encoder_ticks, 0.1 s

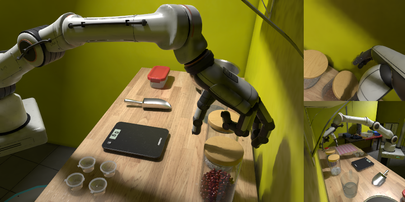R joints 56 52 30 -13 73 -32, 568 -663 226, 0 0 -100, 71 -71 0, 122, tips 21 -5 177, 33 138 178, 9 138 178, -14 57 94, -30 56 85. Torso joints 530. Camera 166 -1002 608, 42 75 -51, 87 -49 -1
2682,2645,2387,1903,2874,1680,122,21,-5,177,33,138,178,9,138,178,-14,57,94,-30,56,85,530

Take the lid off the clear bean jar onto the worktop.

2682,2647,2387,1905,2870,1680,122,21,-5,177,33,138,178,9,139,178,-14,57,94,-29,56,84,530
